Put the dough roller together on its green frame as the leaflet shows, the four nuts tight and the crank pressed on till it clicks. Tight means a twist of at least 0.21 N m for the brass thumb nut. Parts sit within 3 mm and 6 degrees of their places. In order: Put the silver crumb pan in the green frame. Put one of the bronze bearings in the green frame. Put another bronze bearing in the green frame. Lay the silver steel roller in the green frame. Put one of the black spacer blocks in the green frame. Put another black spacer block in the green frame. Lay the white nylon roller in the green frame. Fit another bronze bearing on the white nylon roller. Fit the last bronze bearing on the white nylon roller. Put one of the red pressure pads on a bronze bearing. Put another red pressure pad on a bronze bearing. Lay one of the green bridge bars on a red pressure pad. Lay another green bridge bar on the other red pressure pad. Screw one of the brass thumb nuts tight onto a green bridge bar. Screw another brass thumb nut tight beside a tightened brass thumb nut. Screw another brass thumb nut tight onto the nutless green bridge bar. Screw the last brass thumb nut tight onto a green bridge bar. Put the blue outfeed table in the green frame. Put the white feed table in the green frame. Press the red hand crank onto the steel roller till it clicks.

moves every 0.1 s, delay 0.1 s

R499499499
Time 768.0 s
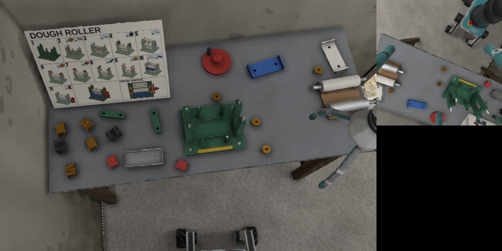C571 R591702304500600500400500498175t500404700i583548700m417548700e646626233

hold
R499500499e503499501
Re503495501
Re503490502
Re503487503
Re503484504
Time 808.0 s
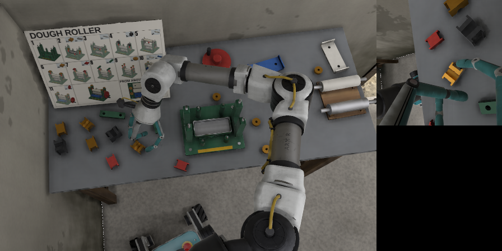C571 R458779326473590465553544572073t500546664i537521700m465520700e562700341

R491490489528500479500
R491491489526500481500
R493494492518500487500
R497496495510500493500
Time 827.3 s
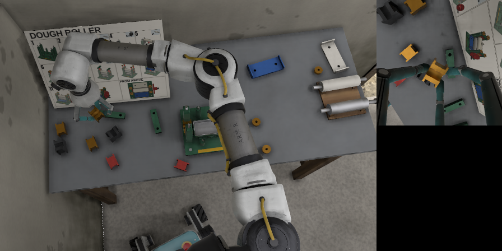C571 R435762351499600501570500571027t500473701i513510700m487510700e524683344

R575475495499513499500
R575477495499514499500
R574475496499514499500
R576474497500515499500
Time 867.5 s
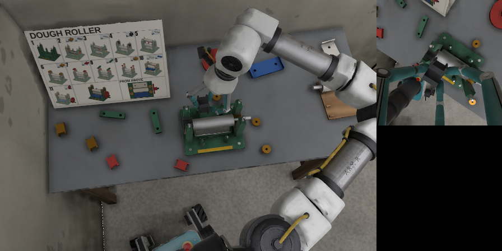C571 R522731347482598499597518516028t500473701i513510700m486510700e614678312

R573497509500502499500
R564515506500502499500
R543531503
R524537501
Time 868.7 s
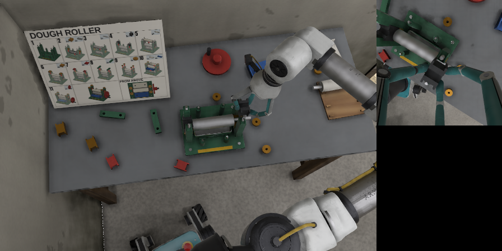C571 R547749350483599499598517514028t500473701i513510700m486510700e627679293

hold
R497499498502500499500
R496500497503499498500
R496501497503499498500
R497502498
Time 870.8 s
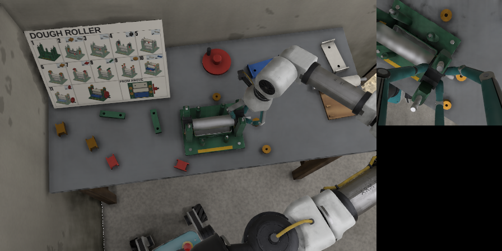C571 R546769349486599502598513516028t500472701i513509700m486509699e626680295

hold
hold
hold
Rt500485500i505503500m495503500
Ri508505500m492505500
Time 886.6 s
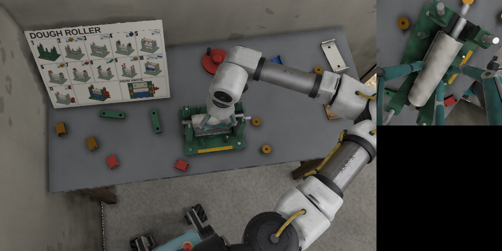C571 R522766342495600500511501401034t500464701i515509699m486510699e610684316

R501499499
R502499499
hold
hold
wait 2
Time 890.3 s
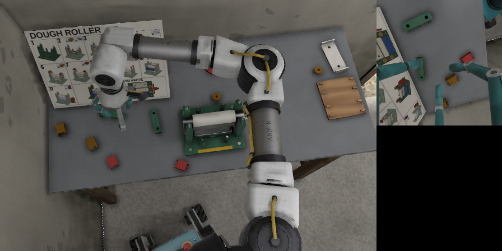C571 R441756343489599493433487427053t500455700i523513699m477513699e538686346

R424520499497524502500
R425520499498523502500
R426520500498521502500
R426520500498520502500
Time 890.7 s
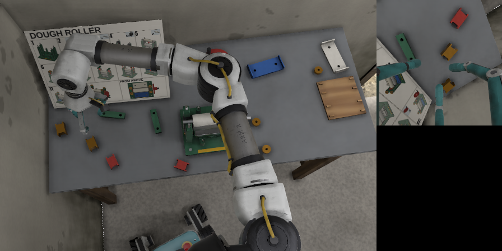C571 R414763343486599493415484449053t500455700i523513699m477513699e514690341

R428523499498518502500
R437527499499515502500
R450529499500512502500
R468528500
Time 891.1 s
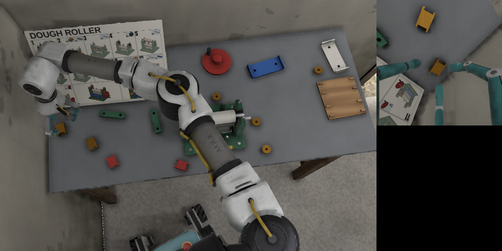C571 R392772343483598493408482467053t500455700i523513699m477513699e492695331

R483524500
R493515500
R498507500
hold
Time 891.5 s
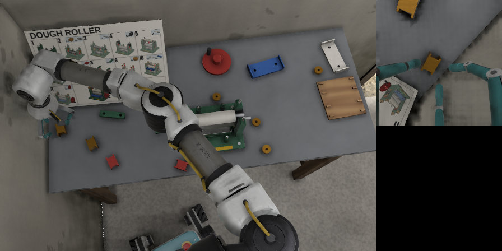C571 R387779344482598493407481469053t500455700i523513699m477513699e487698328

hold
hold
R500508499
R500517500
R500523500
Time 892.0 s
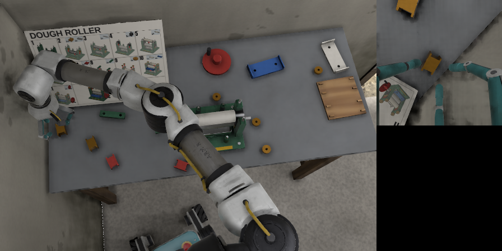C571 R387780344482598494407481469053t500455700i523513699m477513699e487699327

R500522499
R500519498
R500513498
R500508499
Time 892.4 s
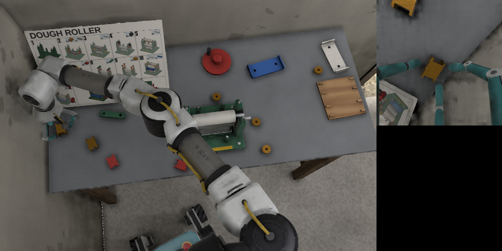C571 R387788344482598494407481469053t500455700i523513699m477513699e486703325

hold
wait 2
Rt500500499
hold
hold
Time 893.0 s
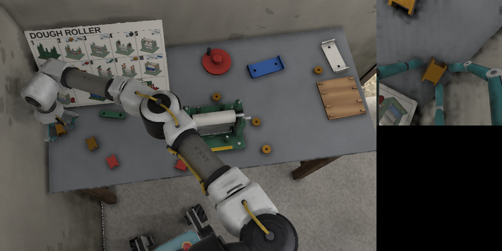C571 R387790344482598494407481469053t500455699i523513699m477513699e486703325

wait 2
Rt500514501i494496500m506496500
hold
Rt500514500m505497500
Rt500512499
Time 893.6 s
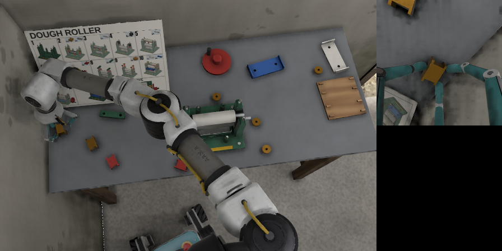C571 R387790344482598494407481469036t500468700i518510699m482510699e486703325

Rt500515499
Rt500515499i499499500
Rt500515498i498497500m501496499
Rt500518497i497493500m501492499
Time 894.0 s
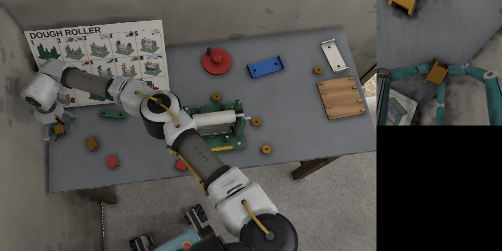C571 R387790344482598494407481469034t500476701i518514700m482514700e486703325

Rt500518495i497488499m502488498
Rt500519494i497484498m502484498
Rt500517494i497480496m503480496
hold
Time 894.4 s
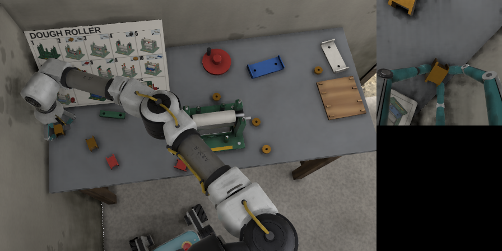C571 R387789344482598494407481469033t500475701i517513701m482512700e486703325

hold
hold
R503489499
R509478499
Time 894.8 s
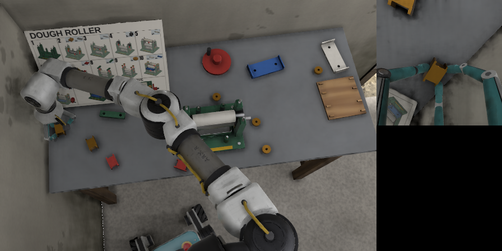C571 R387789344482598494407481469032t500473701i517510700m482509699e486703325

R524468499500501500500
R541463500
R556464501500502500500
R566466501
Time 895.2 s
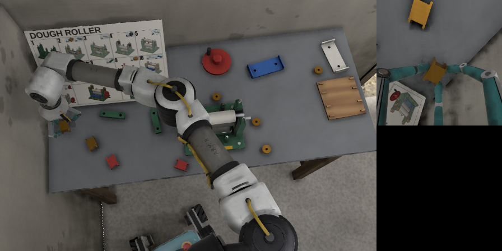C571 R399778345482598495407481470032t500472701i517509700m482509699e501698335

R572468501499502499500
R576468500e573483522
R575468500499502498500e572483516
R572469501499502499500e570482511
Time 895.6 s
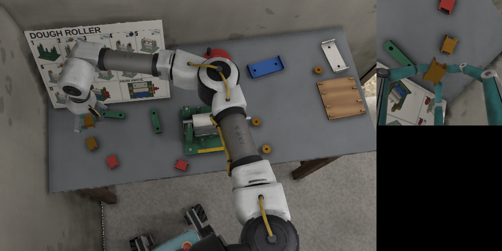C571 R424768345482598495406481472032t500472701i517509700m482509699e527692344

R571471501499502498500
R570471501499502499500
R572470500499502498500
R573469500500503499500
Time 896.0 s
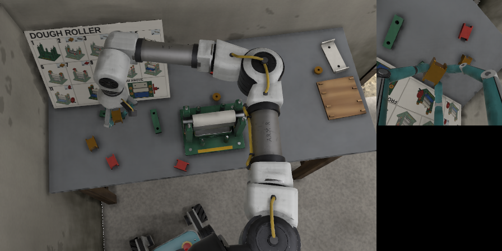C571 R449758346482598495405482475032t500472701i517509700m482509699e551687345

R572470500500503499500
R572472500499503498500
R570471501
R570471500499502498500
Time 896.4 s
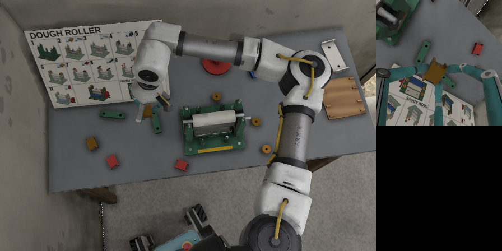C571 R474748347483598496404482478032t500472701i517509700m482509699e574683340

R570470500500502499500
R571469500500503499500
R572469499
R573469498499502499500
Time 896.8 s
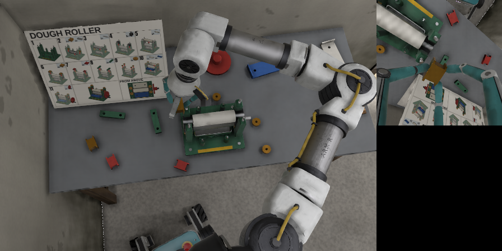C571 R499738347483598496403483481032t500472701i517509700m482509699e596680328

R573469499499502498500
R573469501
R573474502500502499500
R571485502500502499500
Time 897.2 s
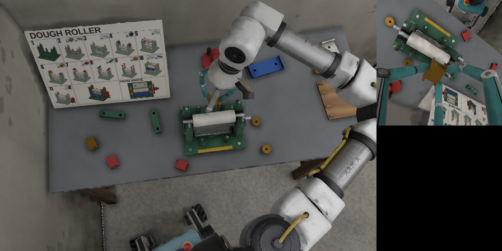C571 R524729348484599496403483483032t500472701i517509700m482509699e614678313

R558511502
R541535502
R521547501
R508545499500501499500
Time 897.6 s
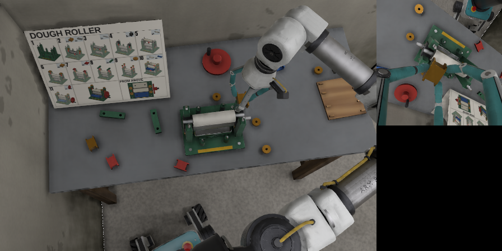C571 R541737349484599496403483484032t500472701i517509700m482509699e623679300

R500535497
R498526497
R498521498
R498517499
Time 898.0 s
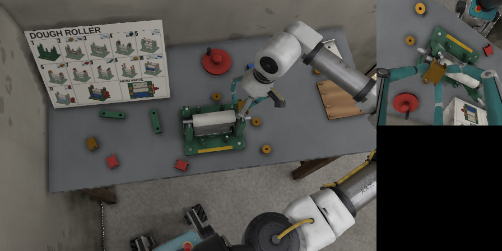C571 R541748349484599496402484485032t500472701i517509700m482509699e624679299

R499511499
hold
hold
R499498498
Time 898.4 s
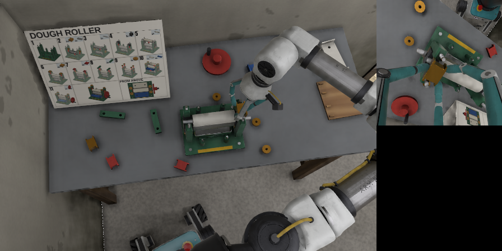C571 R541752349484599496402484485032t500472701i517509700m482509699e624680299

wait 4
R499498499
hold
hold
R499498498500500496500
R499498497501500494500
R499500497501500494500
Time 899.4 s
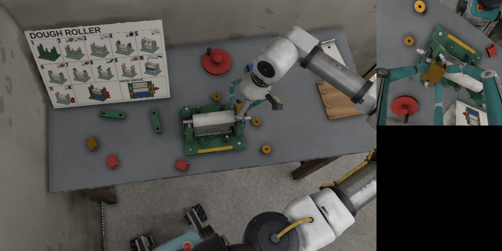C571 R541752349486599496402486485032t500472701i517509700m482509699e623680300

R499501497
R500504498
R500506498
R501508498
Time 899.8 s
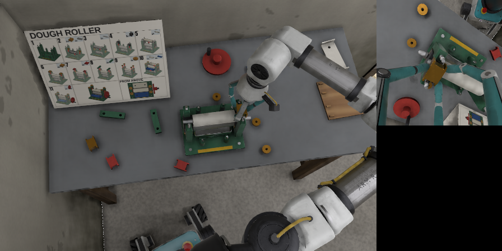C571 R541753348490599497402490485032t500472701i517509700m482509699e622680301

R501508498
R500505498
hold
hold
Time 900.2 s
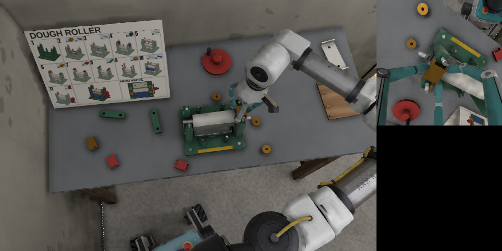C571 R541756348490599497402490485032t500472701i517509700m482509699e622680301

hold
R499503498
R499508498499501499500
R499511498
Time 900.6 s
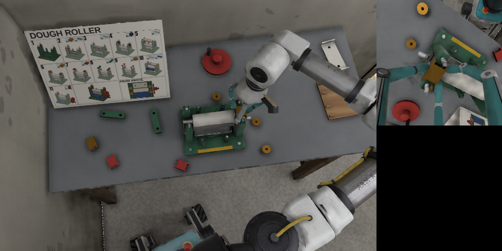C571 R541758348491600496401490486032t500472701i517509700m482509699e622680301

R499509498
R500505498
hold
hold
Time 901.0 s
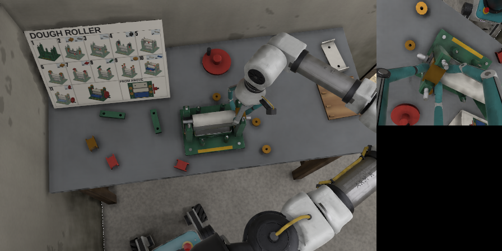C571 R541760348491600496401491486032t500472701i517509700m482509699e622681302

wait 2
Rt500485500i510506500m493504500
Ri512507500m490506500
Rt500485500i512507500m487508500
Rt500488499i505504500m494504500
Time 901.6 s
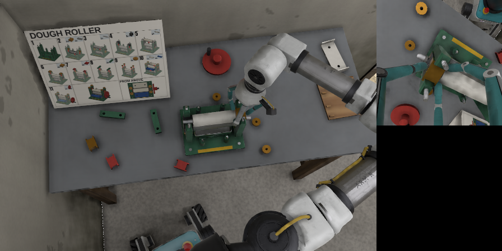C571 R541760348491600496401491486053t500460701i526514700m474513699e622681302

R499499499t500498499i497499500m502500500
Rt500503499i495498500m506498500
Rt500506500i495497500m506498500
Rt500504500
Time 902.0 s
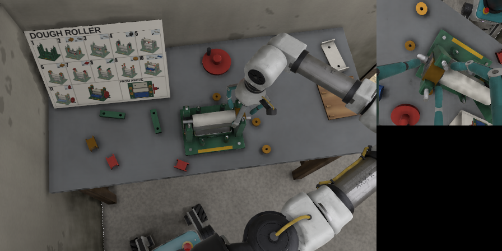C571 R541760348491600496401491486055t500457700i525514700m475514699e622681302

hold
hold
hold
R499488498
R499476498
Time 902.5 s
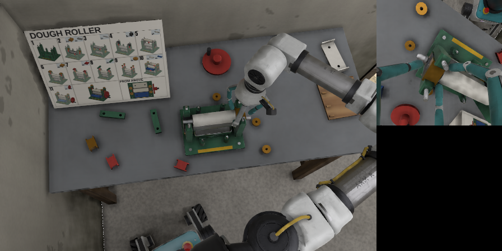C571 R541759348491600496401491486050t500459700i523513700m477513699e622681302

R499462497
R499455497
R498455498
R499461499
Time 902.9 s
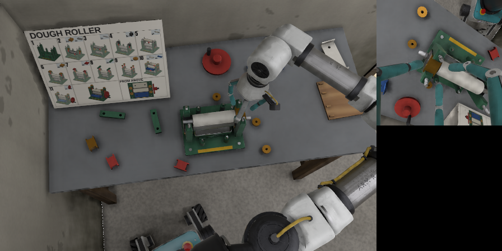C571 R541746348491600496401491486050t500459700i523513700m477513699e622679302

R499474499
hold
R499495499
hold
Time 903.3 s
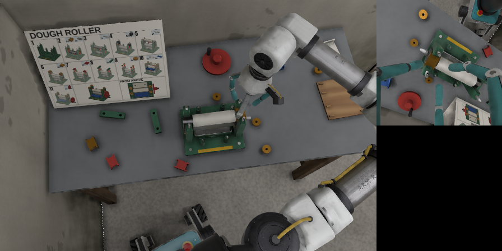C571 R541740348491600496401491486050t500459700i523513700m477513699e621679303

hold
hold
B497503495
B489513481
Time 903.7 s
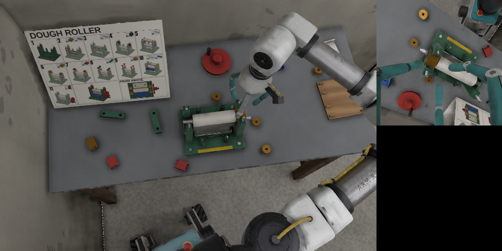C571 R541740347491600496401491487050t500459700i523513700m477513699e621679302

B479525464
B473534452
B472535451
B476529460
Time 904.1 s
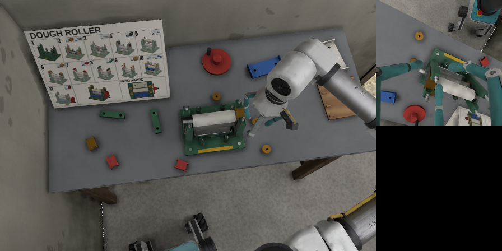C571 R550739325491600498400491499050t500459700i523513700m477513699e624679272

B486515477
hold
hold
hold
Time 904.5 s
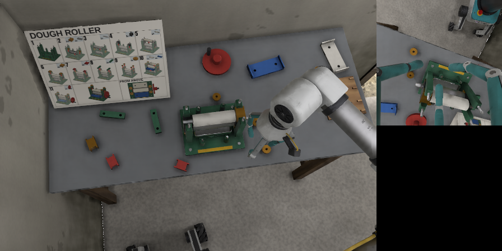C571 R553740319491600497400491503050t500459700i523513700m477513699e624679260

hold
R497497496
hold
hold
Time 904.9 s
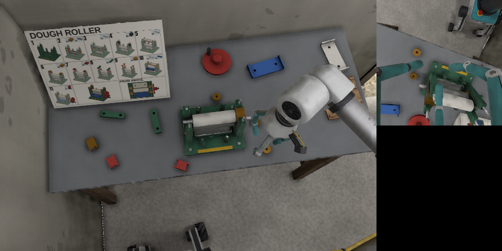C571 R553740319490600497401491503050t500459700i523513700m477513699e624679261

hold
hold
hold
R499497499
R493489499
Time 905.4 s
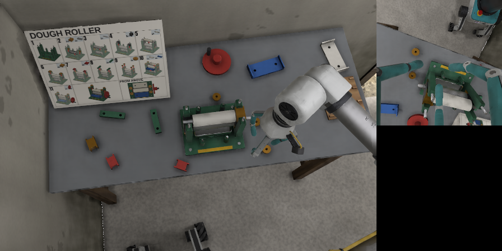C571 R553740319491600498400491503050t500459700i523513700m477513699e624679261

R484481499500499500500
R464485501500498499500
R445496502500496499500
R431508504501495499500
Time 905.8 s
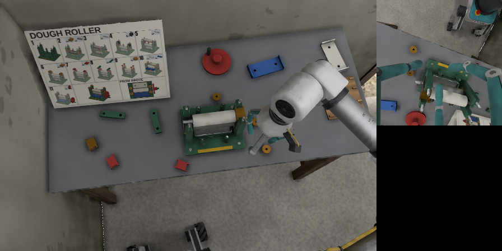C571 R546735319491600497400491502050t500459700i523513700m477513699e619680270

R426515505501494499500
R426518504501493499500e456508554
R427519504501492499500
R427520504501492499500
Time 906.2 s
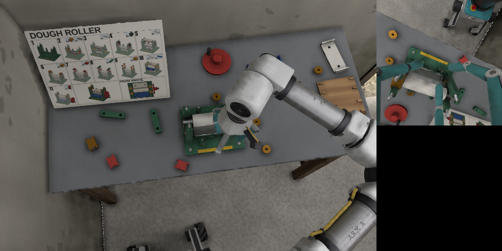C571 R521741322493600497400493494050t500459700i523513700m477513699e604683290

R426521503501492499500
R425521503501492499500
R424519504502492499500
R423519505502491499500
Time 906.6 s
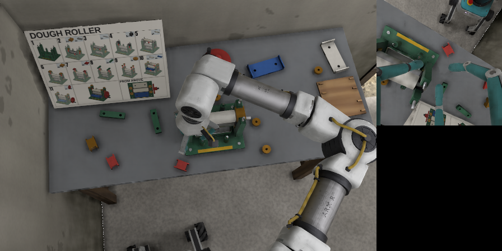C571 R496748323495600497401495485050t500459700i523513700m477513699e582687307

R423519507502491499500e430508529
R423520507501491499500e428506524
R425520506501492499500e429507518
R425520505502492499500
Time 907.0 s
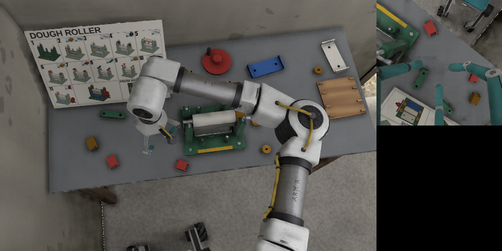C571 R470755326497600497403497474050t500459700i523513700m477513699e556690316

R425520504502492499500
R425519503502492500500
R426520503502492500500
R428522502502493500500
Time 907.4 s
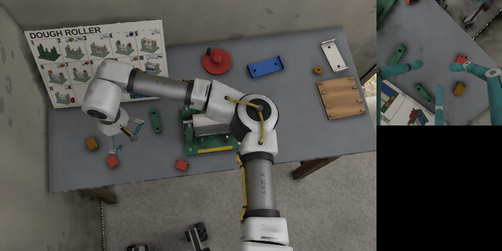C571 R444762328499600498406499465050t500459700i523513700m477513699e530693318

R430524502502494499500
R440526503501495500500
R452527503501496500500
R471525503
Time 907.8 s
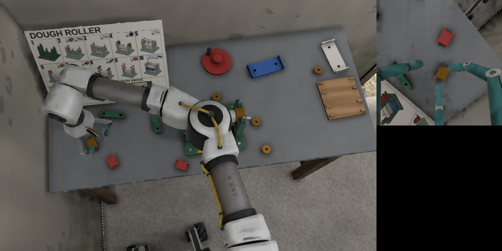C571 R421771330501600499409500458050t500459700i523513700m477513699e506696313

R486521502
R496513500
hold
hold
